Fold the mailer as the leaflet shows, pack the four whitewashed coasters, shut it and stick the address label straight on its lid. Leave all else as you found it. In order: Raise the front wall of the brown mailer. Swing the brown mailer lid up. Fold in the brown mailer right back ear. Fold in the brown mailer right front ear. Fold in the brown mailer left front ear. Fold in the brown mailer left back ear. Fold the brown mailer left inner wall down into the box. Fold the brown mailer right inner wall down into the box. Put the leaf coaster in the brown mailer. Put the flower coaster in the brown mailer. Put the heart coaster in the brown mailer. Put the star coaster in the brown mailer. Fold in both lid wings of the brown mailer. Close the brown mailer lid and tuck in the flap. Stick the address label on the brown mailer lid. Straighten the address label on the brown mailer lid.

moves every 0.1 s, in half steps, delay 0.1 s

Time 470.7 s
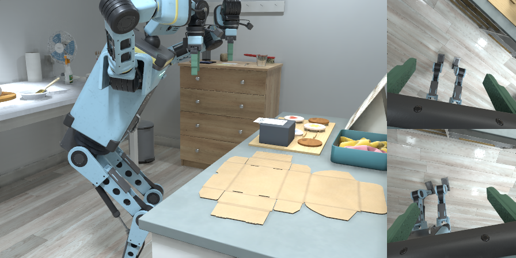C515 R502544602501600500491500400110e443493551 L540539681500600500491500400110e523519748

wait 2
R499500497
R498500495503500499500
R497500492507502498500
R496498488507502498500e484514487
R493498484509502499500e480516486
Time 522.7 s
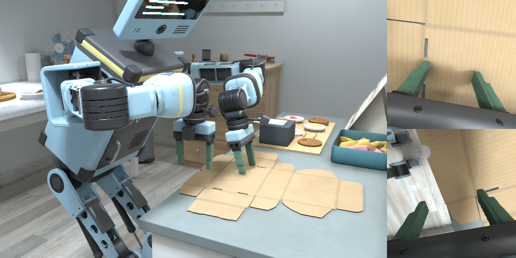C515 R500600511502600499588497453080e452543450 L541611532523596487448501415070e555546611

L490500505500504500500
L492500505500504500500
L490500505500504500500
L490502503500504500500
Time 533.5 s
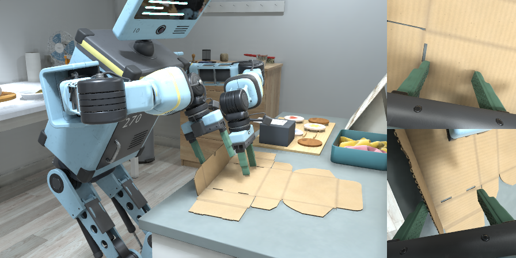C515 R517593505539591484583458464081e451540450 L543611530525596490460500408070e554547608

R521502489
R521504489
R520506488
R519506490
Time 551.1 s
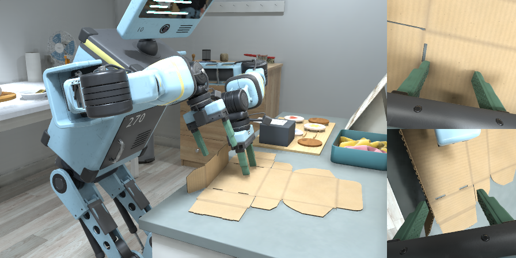C515 R519586505539591484584458465080e455536448 L543611530525596490459501409070e558546606

L467524507500502504500 B514502503
L467524508 B515502504
L467524508501502503500 B515502504
L469524507501502503500 B513502503
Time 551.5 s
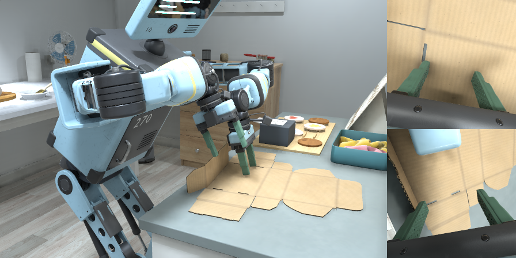C515 R526586503539591485584458466080e463536446 L543611530524596490459501409070e563546604

L474524507 B512502503
L476524506 B510501503
L481524505501502503500 B508501502
L487524506 B506501501
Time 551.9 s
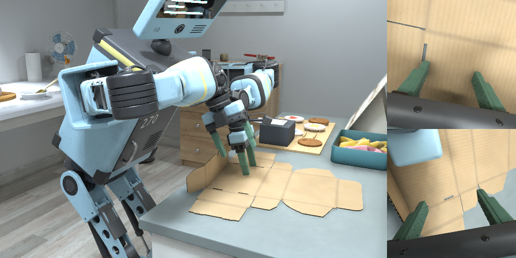C515 R531586502539591485584458467080e468536445 L543611530524597490459501409070e567546602

L492524503
hold
hold
L499522504
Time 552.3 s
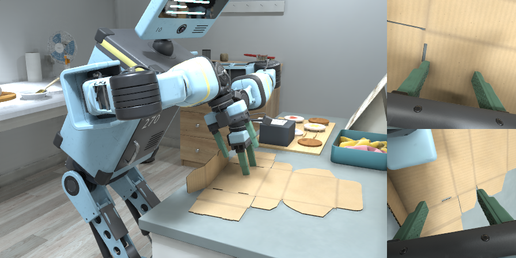C515 R532586502539591485584458467080e469536445 L543611530524596490459501409070e568546602

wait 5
L497524503
hold
hold
L499526504
hold
hold
R521508480503504508503
R541516462506506513507
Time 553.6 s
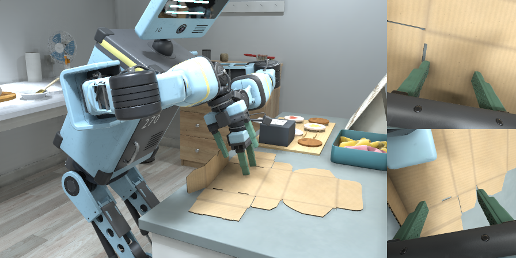C515 R534586501537592486585460466081e469537445 L543611530525596490459500409070e568546602

R549518457507508516500
R546518458509508516504
R547516456509508516500
R549516452508508514503
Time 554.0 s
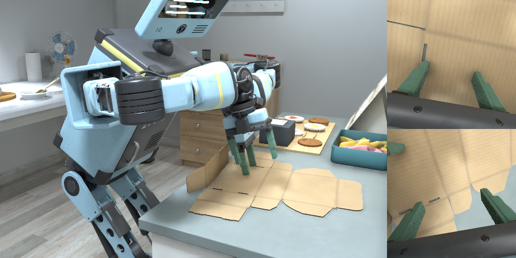C515 R544590491525596490587473458091e472540446 L543611530524596490459501409070e568546602

R549518452508508514500e522504511
R548520454507508516504
R552518456507508516500
R553518458508508514500 L499524504
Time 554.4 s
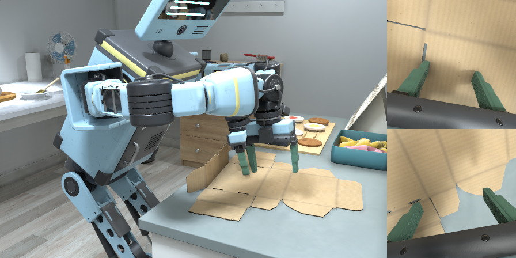C515 R554594481513599494587486452098e479542450 L543611530524596490459501409070e568546602

R545520466505506510500
R537524476503504508503
R535524481503504508500
R535524481504504506500
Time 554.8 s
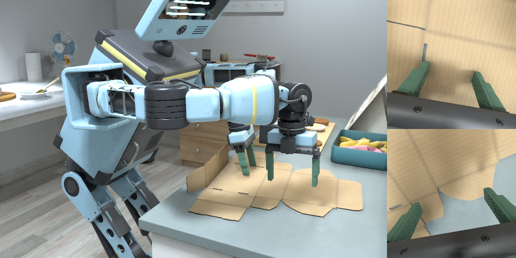C515 R563598475505600498585495448101e487545455 L543611530524596490459501409070e568546602

R535524481504504506500
R538524480504504506503
R538524480503502508500
R533524481502502507500e539508543
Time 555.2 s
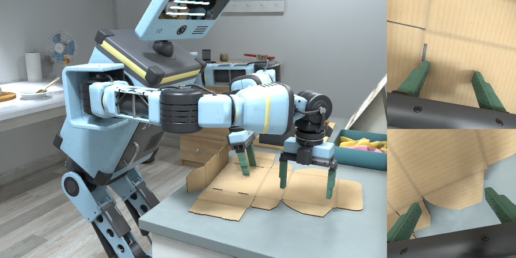C515 R571603471499600501584501446104e495548463 L543611530524596490459501409070e568546602

R521516489501502503500
hold
R501502498500500500500
hold
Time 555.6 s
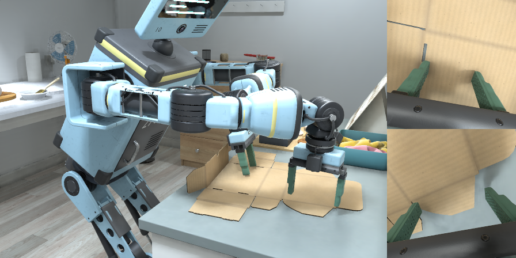C515 R573605470498600502584503445104e498549466 L543611530524596490459501409070e568546602

hold
R500510504
R499518508
R497522507
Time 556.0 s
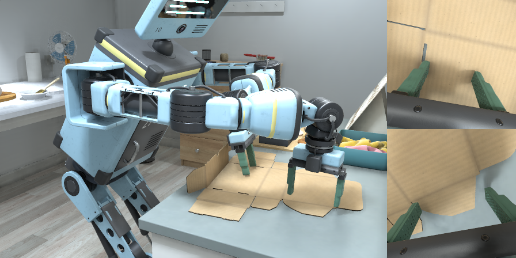C515 R573607471498600502584503445104e498550466 L543611530524596490459501409070e568546602

R498522506
hold
R502506501
hold
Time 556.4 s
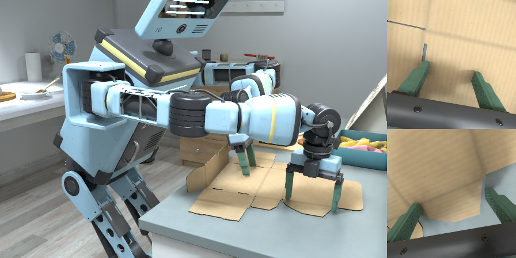C515 R573610472498600502584503445104e497551465 L543611530524596490459501409070e568546602

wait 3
R502504501
hold
R502506501
R503506499
R503506499
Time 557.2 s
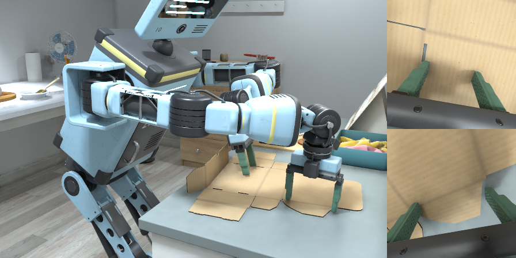C515 R573611472498600502584503445104e497552466 L543611530524596490459501409070e568546602

R503506499500502500500
R502506501
R502506501
R503502499
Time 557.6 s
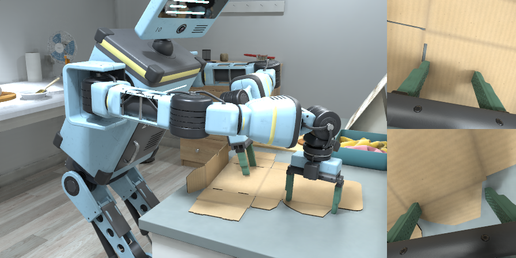C515 R573611472498600502583503445104e498552466 L543611530524596490459501409070e568546602

hold
hold
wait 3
R500502500500500500497
R500502500500500500509
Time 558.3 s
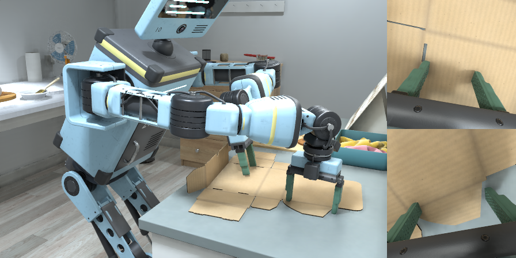C515 R573611472498600502583503445101e497552466 L543611530524596490459500409070e568546602

R501502498500500500497
hold
R501502498500500500497
hold
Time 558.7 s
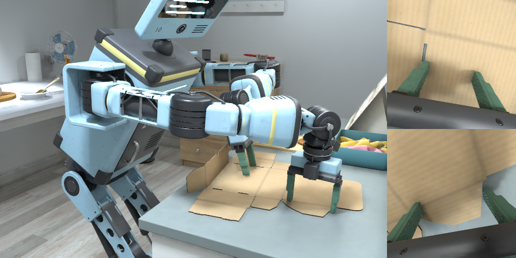C515 R573611472498600502583503445095e497552466 L543611530524596490459500409070e568546602

R500502500500500500497
hold
R499502502499500502497
hold
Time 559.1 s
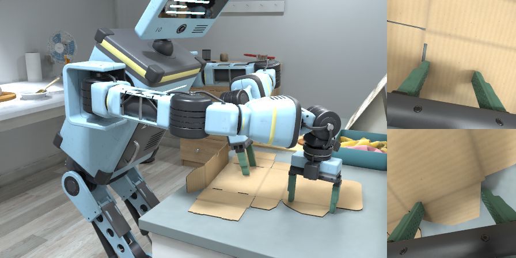C515 R573611471498600502583502444091e497552466 L543611530524596490459500409070e568546602

R499502502500498500497
hold
L499526502
hold
L499524502
hold
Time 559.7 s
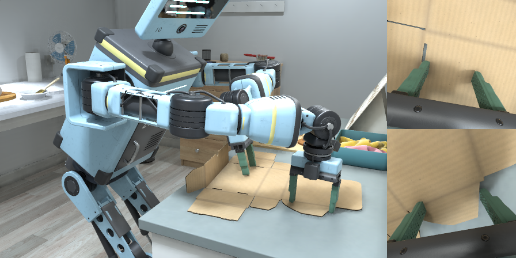C515 R573611471498600501583502444089e497552466 L543611530524597490459501409070e568546602

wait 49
R500504504
hold
hold
hold
hold
hold
hold
hold
hold
hold
hold
hold
hold
hold
hold
hold
hold
hold
hold
hold
R500498504
R500494504
R498486506504500500497
R498480506507500498496
